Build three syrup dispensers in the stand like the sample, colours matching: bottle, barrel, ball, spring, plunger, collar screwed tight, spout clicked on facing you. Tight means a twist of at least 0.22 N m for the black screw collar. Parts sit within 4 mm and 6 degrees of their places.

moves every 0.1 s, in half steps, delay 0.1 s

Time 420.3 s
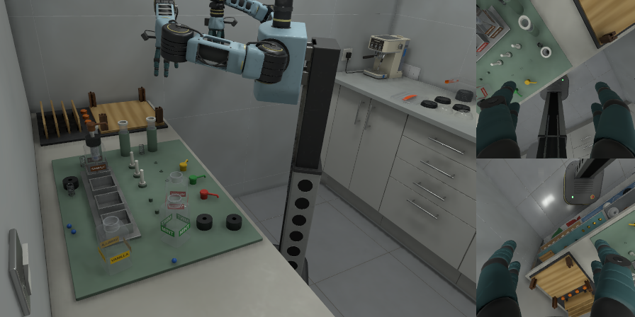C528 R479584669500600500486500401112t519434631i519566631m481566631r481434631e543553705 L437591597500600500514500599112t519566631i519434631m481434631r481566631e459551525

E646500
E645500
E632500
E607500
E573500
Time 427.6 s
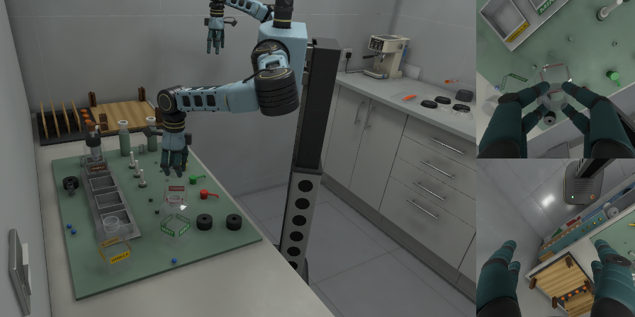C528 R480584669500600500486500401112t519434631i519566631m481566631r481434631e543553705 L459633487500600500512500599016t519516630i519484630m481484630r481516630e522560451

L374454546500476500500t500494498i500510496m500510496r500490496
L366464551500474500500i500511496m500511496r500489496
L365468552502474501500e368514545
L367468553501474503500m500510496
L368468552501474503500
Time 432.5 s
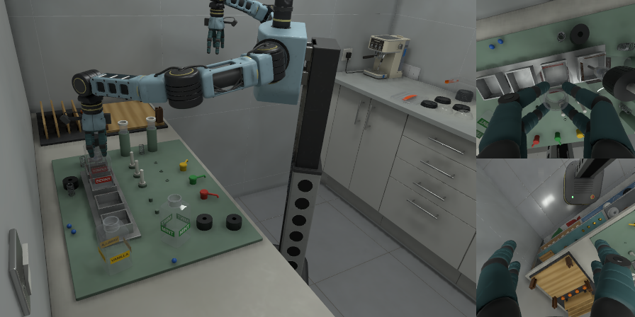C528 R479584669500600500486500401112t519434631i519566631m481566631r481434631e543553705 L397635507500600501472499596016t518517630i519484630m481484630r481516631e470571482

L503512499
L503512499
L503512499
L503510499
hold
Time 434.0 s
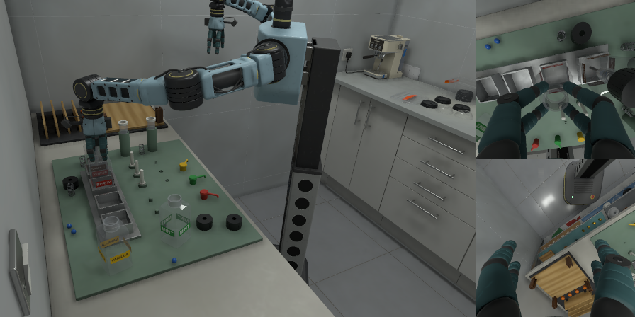C528 R479584669500600500486500401112t519434631i519566631m481566631r481434631e543553705 L397638507500600501472499596023t519520630i519481631m481481630r481519630e470572482

Lt500507500i500491500
Li500494500r500506500
L503494499i500498500
L503476499
L504454493
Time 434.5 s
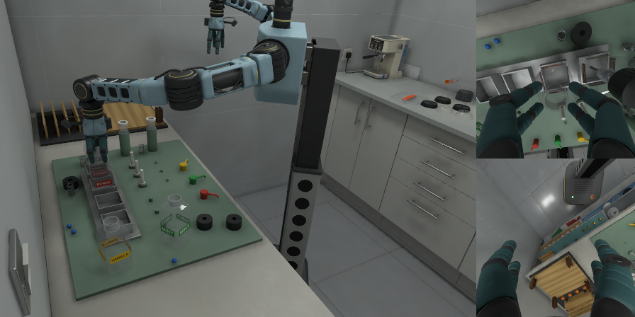C528 R479584669500600500486500401112t519434631i519566631m481566631r481434631e543553705 L397637507500600501472499596037t519527630i519473631m481473631r481527631e470571482

L515436469
L529432438
L544446404499502497500
L553464384
L556478374
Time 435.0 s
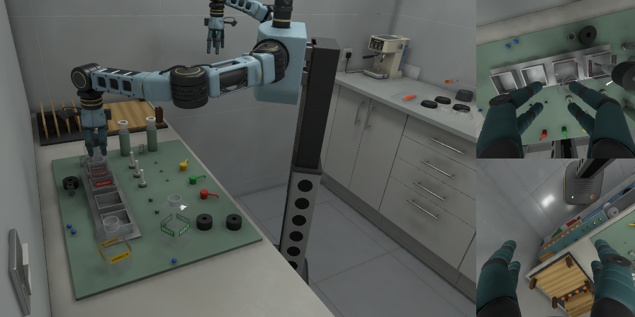C528 R479584669500600500486500401112t519434631i519566631m481566631r481434631e543553705 L403626494500600500473500596037t519527630i519473631m481473631r481527631e476567473

L556486372500502500500t500500501m500500501
L557488370
L559488371498502499500
L559488371
L559486371498502499500
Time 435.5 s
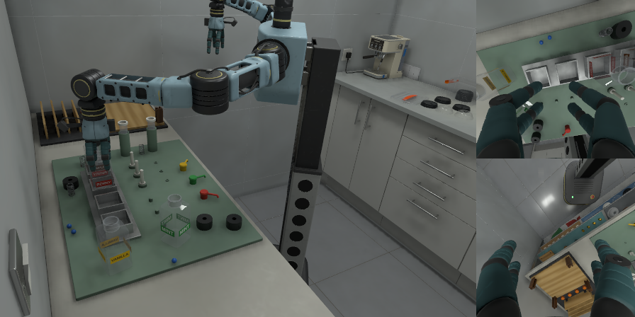C528 R479584669500600500486500401112t519434631i519566631m481566631r481434631e543553705 L414624468500600500474500597038t519527631i519473631m481472631r481527631e490565461

L557486370
L557488370498502499500
L558488373498502499500
L556492374498504499500
L553500384
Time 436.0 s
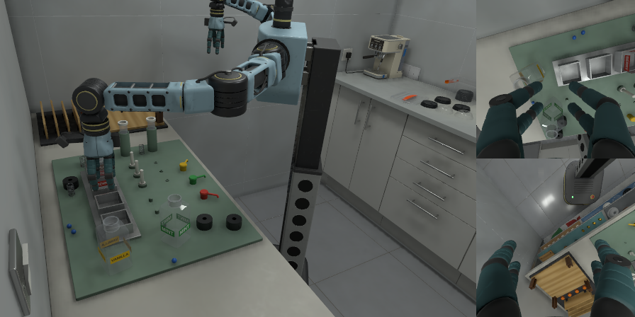C528 R479584669500600500486500401112t519434631i519566631m481566631r481434631e543553705 L425622442501600500476500597038t519527631i519473631m481472631r481527631e500564456

L548510398
L535522429
L520530458
L509524482
hold
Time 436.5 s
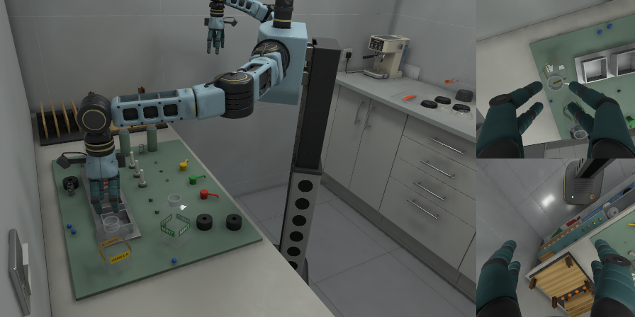C528 R479584669500600500486500401112t519434631i519566631m481566631r481434631e543553705 L431626428501600500477500597038t519527631i519473631m481472631r481527631e502564455

L503504499
hold
hold
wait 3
L502498504
hold
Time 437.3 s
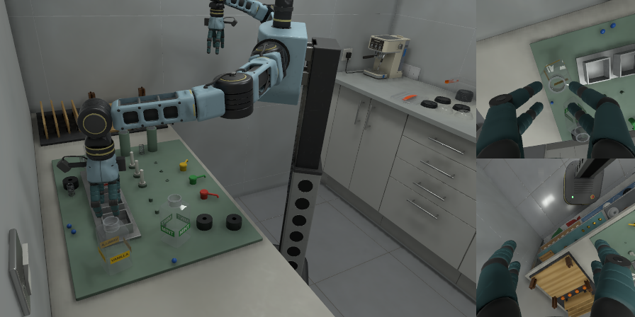C528 R479584669500600500486500401112t519434631i519566631m481566631r481434631e543553705 L431627427501600500477501597038t519527631i519473631m481472631r481527631e502564455

L502498504
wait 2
L501516506
L501534506502500501500
L503552507
L502560504501500503500
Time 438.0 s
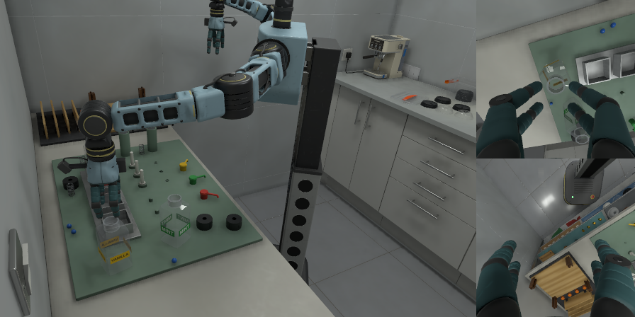C528 R479584669500600500486500401112t519434631i519566631m481566631r481434631e543553705 L431630428501600500477500597038t519527631i519473631m481472631r481527631e501565456

L503556502
L502546501
L503528502
L503514502
hold
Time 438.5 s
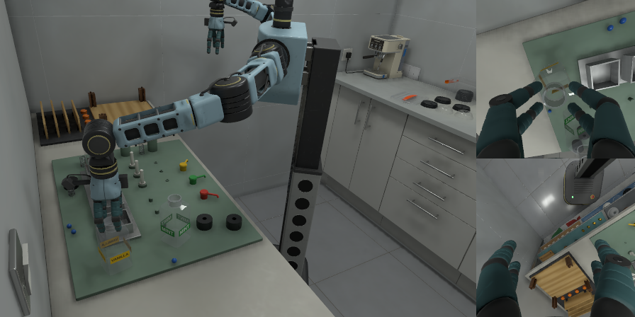C528 R479584669500600500486500401112t519434631i519566631m481566631r481434631e543553705 L431640429500600500477500597038t519527631i519473631m481472631r481527631e500567456

hold
L502498501
hold
Lt500488500i500511501m500513500r500489501
Li500511501
Lt500487499i500512500m500513499r500489500
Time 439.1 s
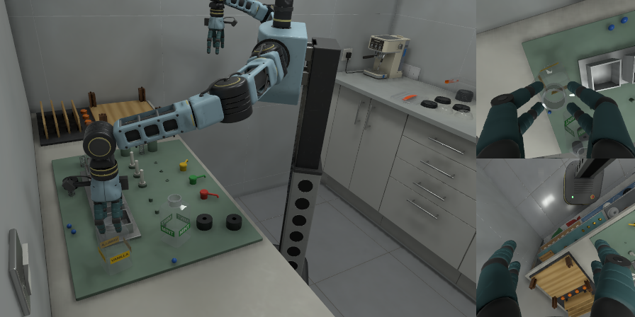C528 R479584669500600500486500401112t519434631i519566631m481566631r481434631e543553705 L431640429500600500477500597023t519519632i519479632m481480632r481521631e500567456

Lt500494500r500492500
Lt500500499i500501499m500500499r500497499
Lt500496498i500507497m500507497r500495498
Lt500492497i500512496m500513496r500491496
Lt500490496i500515494m500516494r500487495
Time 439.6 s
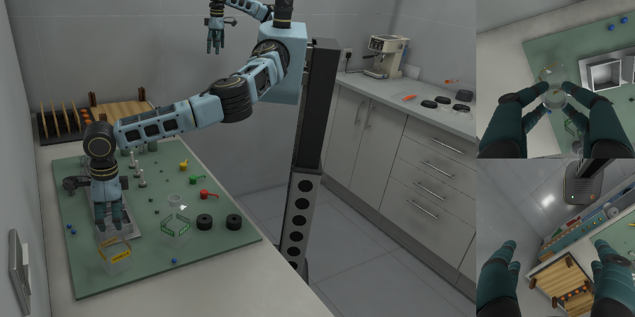C528 R479584669500600500486500401112t519434631i519566631m481566631r481434631e543553705 L431640429500600500477500597016t519516631i519483631m481483631r481516631e500567456

L502486501i500514495
L503466502500502500500
L500440514500506500500m500514495
L492420538500510500500t499492497
L485414567500512500500
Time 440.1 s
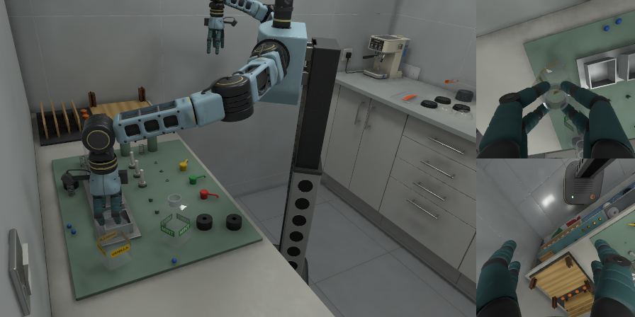C528 R479584669500600500486500401112t519434631i519566631m481566631r481434631e543553705 L430633430500600500479500598014t520515630i519484631m481484631r481516631e502565455

L477422593500516500500
L472436611500516500500
L470450622501516498500e482490505
L471470617501516498500e476494508
L474496605501516498500e472496510
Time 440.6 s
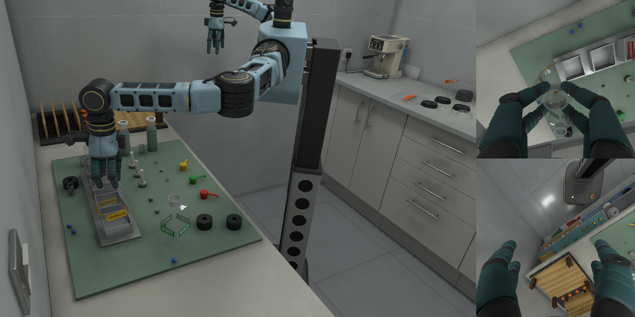C528 R479584669500600500486500401112t519434631i519566631m481566631r481434631e543552705 L424620451500600500490500599014t519515630i519484631m481484631r481516631e501563456

L483518577
L491532547
L498530521
L501520506502502501500
hold
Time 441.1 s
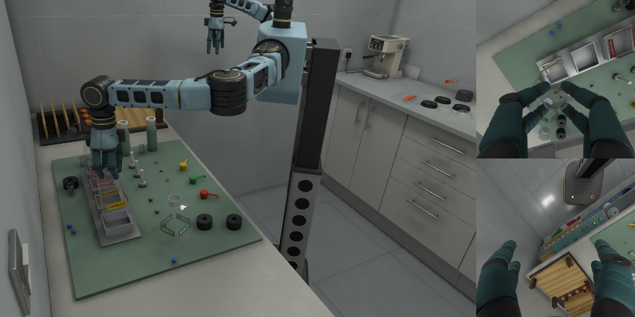C528 R479584669500600500486500401112t519434631i519566631m481566631r481434631e543553705 L422625461501600500495500600014t519515630i519484631m481484631r481516631e498564457

hold
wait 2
L502500501500502500500
L502502501500508500500
L503502502498512499500
L503502502498514499500
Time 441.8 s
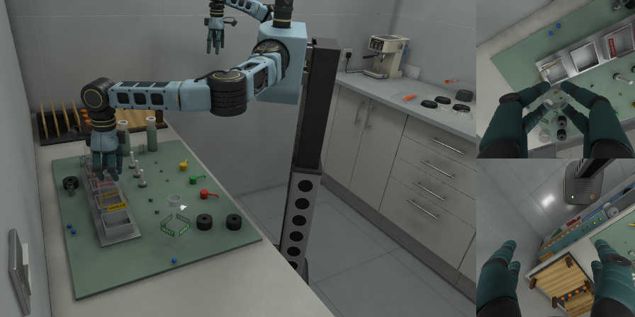C528 R479584669500600500486500401112t519434631i519566631m481566631r481434631e543553705 L422626461500600500497500600014t519515630i519484631m481484631r481516631e498564457

L503504502498512499500
L502508501
L502510501
L502512501
L502512501
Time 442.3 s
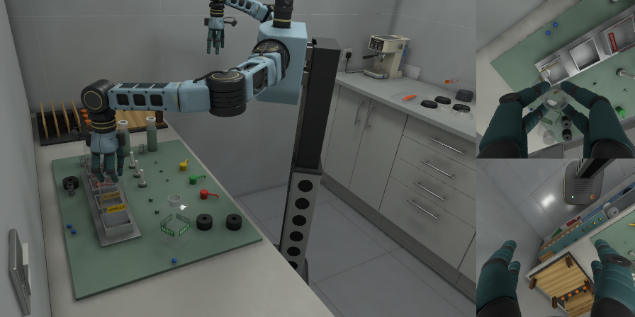C528 R479584669500600500486500401112t519434631i519566631m481566631r481434631e543553705 L422628461501600499503500600014t519515630i519484631m481484631r481516631e498564457

L503512499
L503512499
L503514499
L503514502
L503514502
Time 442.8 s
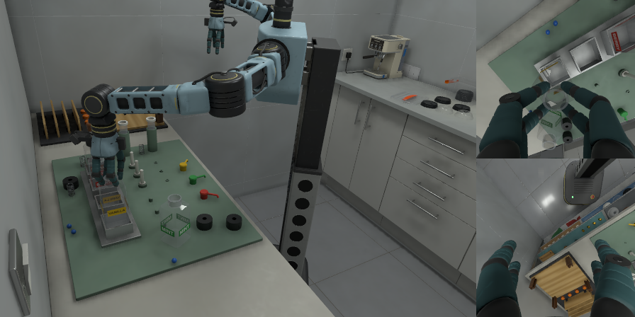C528 R479584669500600500486500401112t519434631i519566631m481566631r481434631e543553705 L422631461501600500503500600014t519515630i519484631m481484631r481516631e497565457

L502512501i501513496m501514495r501487495
L502512501
L502512501i501513496m501514495r501487495
L502512501i501513495m501514494r501487495
L503512499
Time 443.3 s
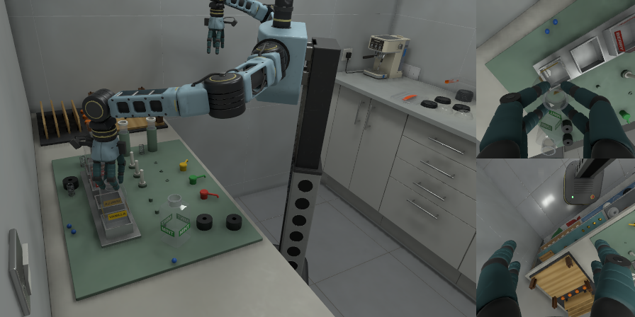C528 R479584669500600500486500401112t519434631i519566631m481566631r481434631e543553705 L422634461501600499503501600014t519515630i519484631m481484631r481516631e497566458

L503512499
L502514501
L502514501t499492498i501513495m501514495r501487495
L503512502i501513495m501514495r501487495
L503512502i501513495m501514494r501487495
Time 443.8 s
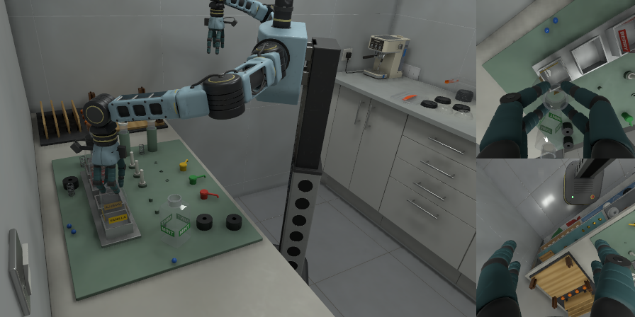C528 R479584669500600500486500401112t519434631i519566631m481566631r481434631e543553705 L422637461501600499503500600014t519515631i519485631m481484631r481516631e496566458

L503510502i501512495m501514494r501487495
Li501513495m501514494r501487495
L502498501i501512495m501514495r501487495
Li501512495m501514495r501487495
Li501512495m501514495r501487495
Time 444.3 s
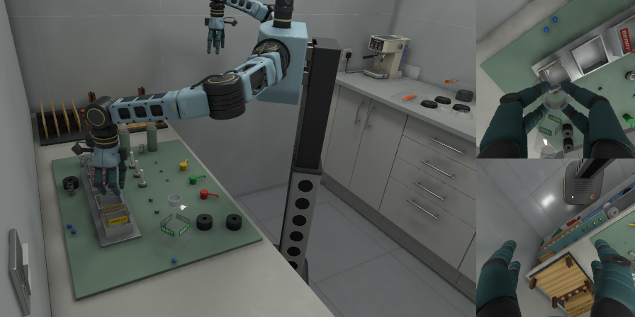C528 R480584669500600500486500401112t519434631i519566631m481566631r481434631e543553705 L422638461501600499503501600014t519515631i519485631m481484631r481516631e496566458

L503498499i501512495m501514494r501487495
Li501512496m501514495r501487495
Li501512496m501514495r501487495
Lt499494498i501509497m501510497r501491497
Lt500498499i500503499m500503499r500497499
Lt500501500i500499500m500499500r500501500
Lt500503500i500497500m500497500r500503500
Lt500506500i500495500m500495500r500505500
Lt499512499i500489499m500488499r500512499
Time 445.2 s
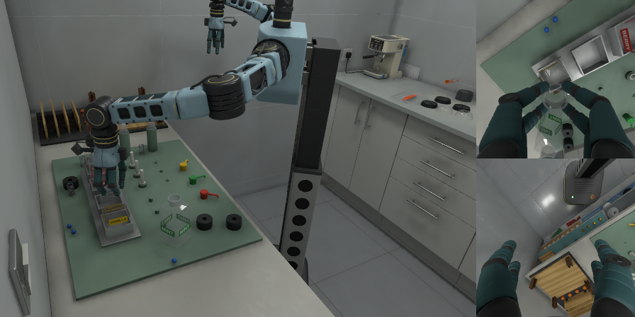C528 R479584669500600500486500401112t519434631i519566631m481566631r481434631e543553705 L422638461501600499503501600019t519517631i519482631m481482632r481518631e496566458

Li500490499r500512499
Lt499506500i500494500m500494500r500506500
Lt500501500i500498500m500499500
hold
L502494501t500499500
L503472499r500499500
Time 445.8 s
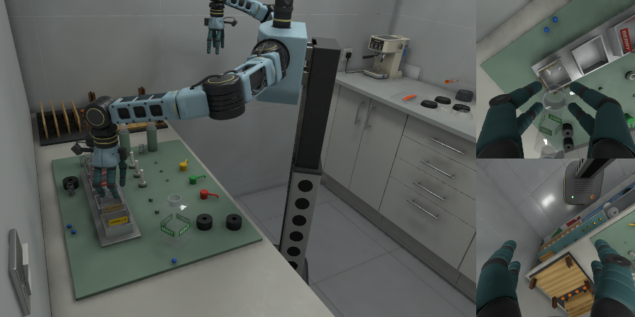C528 R479584669500600500486500401112t519434631i519566631m481566631r481434631e543553705 L422638461501600499503500600039t519528631i519473631m481472631r481528631e496566458

L510448499
L544430495
L580428491501500503500
L615442485
L636456482
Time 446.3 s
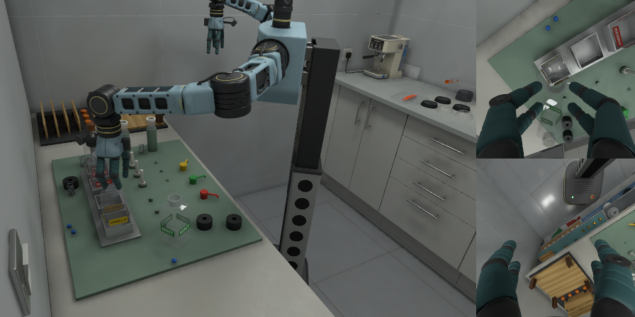C528 R479584669500600500486500401112t519434631i519566631m481566631r481434631e543553705 L429627460500600499503501600038t519527631i519473631m481472631r481527631e508563453

L645470480
L646478481e643476491
L638490483e630482502
L621502487
L588520491
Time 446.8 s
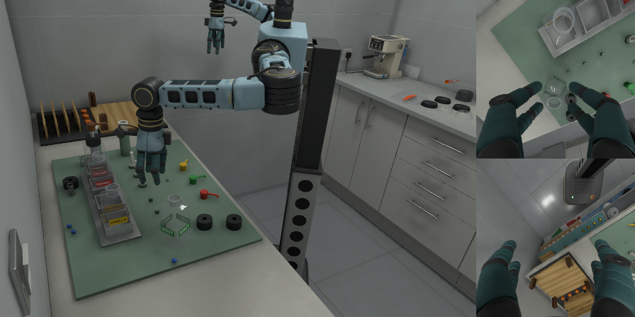C528 R479584669500600500486500401112t519434631i519566631m481566631r481434631e543552705 L456622456499600499504501600038t519527631i519473631m481472631r481527631e535558451

L554530495
L526526498
hold
hold
hold
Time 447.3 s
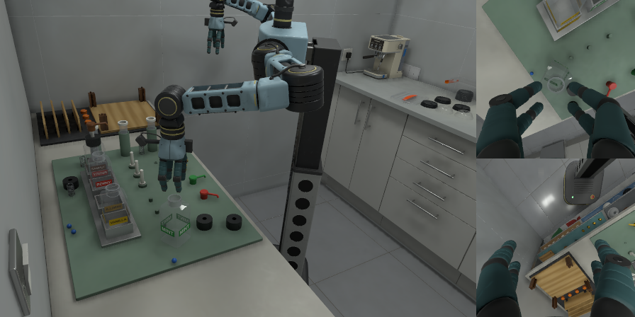C528 R479584669500600500486500401112t519434631i519566631m481566631r481434631e543552705 L465626455500600500504500600038t519527631i519473631m481472631r481527631e540557452

hold
L504516501
L506536502
L505556503
L503566502
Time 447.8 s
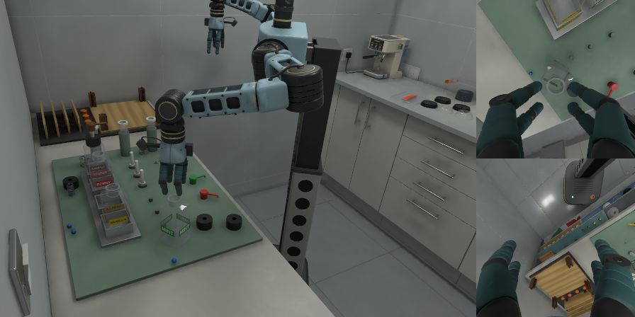C528 R479584669500600500486500401112t519434631i519566631m481566631r481434631e543552705 L466631455500600500503500600038t519527631i519473631m481472631r481527631e540557452

L503562502
L503550499
L503532499
hold
hold
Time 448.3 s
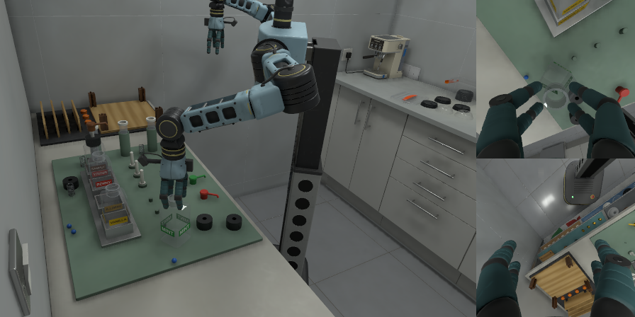C528 R479584669500600500486500401112t519434631i519566631m481566631r481434631e543552705 L466640455500600500503500600038t519527631i519473631m481472631r481527631e537557452

hold
hold
Lt500489500i500512500m500512500r500488500
hold
Lt500488500i500512500m500512500r500488500
Lt500499499i500502499m500502499r500498499
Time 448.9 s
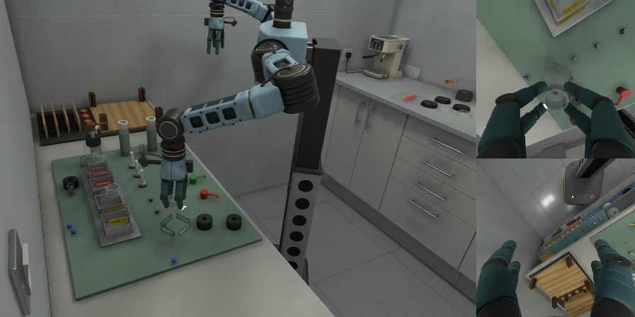C528 R479584669500600500486500401112t519434631i519566631m481566631r481434631e543552705 L466641456500600500503500600019t519517631i519482631m481482631r481518631e537557452

Lt500497499i500506498m500506498r500495498
Lt500494497i500511495m500511495r500490495
L502486501t500492497i500512495m500513495r500488495
L502462504502502501500i500511496m500511496r500489496
L495442523502508501500t500494498e513504502
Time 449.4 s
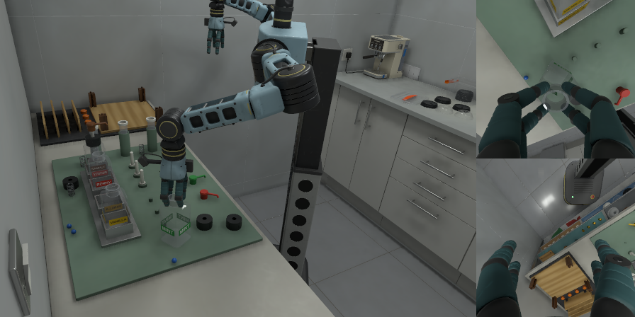C528 R479584669500600500486500401112t519434631i519566631m481566631r481434631e543552705 L466639456500600500504500600015t519516630i519484630m481484630r481516630e537557452

L483432556500516500500
L468438589500522500500
L457452613500524500500
L441464622500526500500
L427470617500526500500
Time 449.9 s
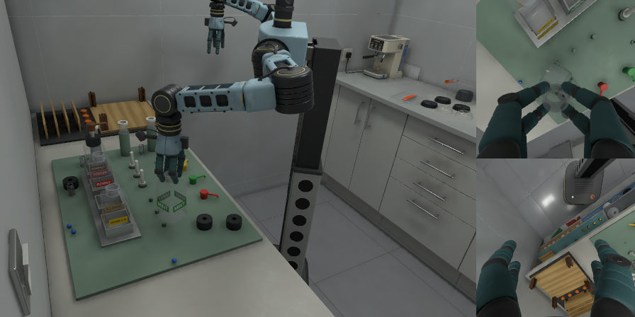C528 R479584669500600500486500401112t519434631i519566631m481566631r481434631e543552705 L459628472500600500517500598015t519516630i519484630m481484630r481516630e531558451

L410470604500526500500
L393470585502526501500
L380470562502528501500
L370470537502528501500
L365470512502526501500
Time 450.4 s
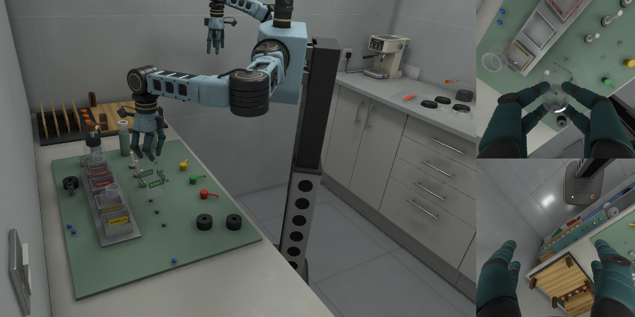C528 R479584669500600500486500401112t519434631i519566631m481566631r481434631e543552705 L437622488500600500536500593015t519516630i519484630m481484630r481516630e505562454

L363472489502526501500
L372486476501526503500e398504553
L389508472499524502500
L418528475498520503500
L452538482
